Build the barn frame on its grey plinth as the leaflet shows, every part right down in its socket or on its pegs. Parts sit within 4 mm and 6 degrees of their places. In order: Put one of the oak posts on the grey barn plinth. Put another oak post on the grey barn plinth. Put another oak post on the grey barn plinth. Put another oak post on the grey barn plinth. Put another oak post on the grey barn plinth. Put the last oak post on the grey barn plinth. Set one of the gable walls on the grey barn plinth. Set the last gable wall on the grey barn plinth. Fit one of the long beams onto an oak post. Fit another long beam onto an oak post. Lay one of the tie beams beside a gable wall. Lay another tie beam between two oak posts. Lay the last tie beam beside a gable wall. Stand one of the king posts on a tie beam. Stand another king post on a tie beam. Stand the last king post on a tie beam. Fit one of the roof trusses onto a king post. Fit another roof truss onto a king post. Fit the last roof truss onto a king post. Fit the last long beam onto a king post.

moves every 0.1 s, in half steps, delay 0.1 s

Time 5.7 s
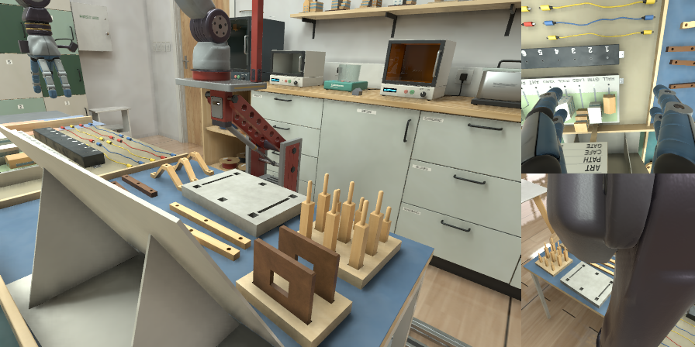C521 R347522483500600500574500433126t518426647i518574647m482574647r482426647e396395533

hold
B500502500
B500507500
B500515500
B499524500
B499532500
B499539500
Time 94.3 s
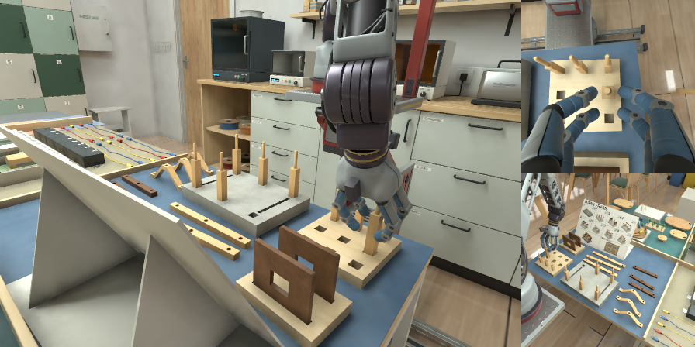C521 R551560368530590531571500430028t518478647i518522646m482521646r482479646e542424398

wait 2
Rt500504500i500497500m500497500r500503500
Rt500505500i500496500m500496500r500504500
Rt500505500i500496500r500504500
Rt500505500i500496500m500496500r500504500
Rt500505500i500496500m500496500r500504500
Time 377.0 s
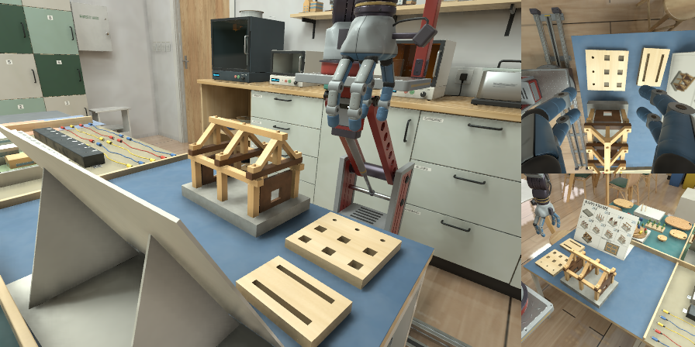C521 R543516380500600500434500425089t518447646i518553647m482552647r482447647e554375432

done
